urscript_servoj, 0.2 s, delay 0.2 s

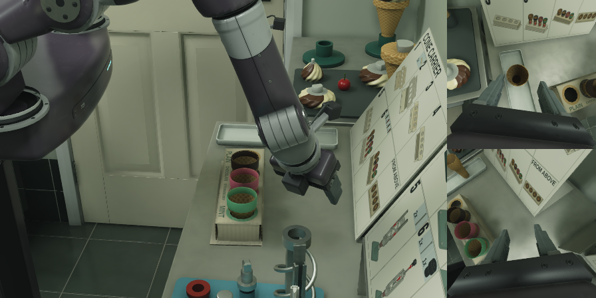R joints 4 59 -1 100 82 32 39, 542 -103 144, 27 50 -82, 88 -48 0, 52. L joints 32 21 67 74 98 29 31, 464 313 121, 53 -24 -81, -41 -91 0, 70. Torso joints 830. Base. Camera 491 -1043 777, -10 85 -51, 99 10 -3
servoj([0.0653, 1.0331, -0.0122, 1.7503, 1.4342, 0.5542, 0.6799]) # right
rq_move(113) # right
servoj([0.5597, 0.3722, 1.1686, 1.2925, 1.7063, 0.5149, 0.5354]) # left
rq_move(65) # left
set_torso([0.830])
set_base([0.000, 0.000, 0.0000])

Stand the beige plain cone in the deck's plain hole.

servoj([0.0647, 1.0332, -0.0124, 1.7501, 1.4336, 0.5538, 0.6811]) # right
servoj([0.5697, 0.3767, 1.1743, 1.2758, 1.7339, 0.5041, 0.5361]) # left
set_base([0.000, 0.000, 0.0001])
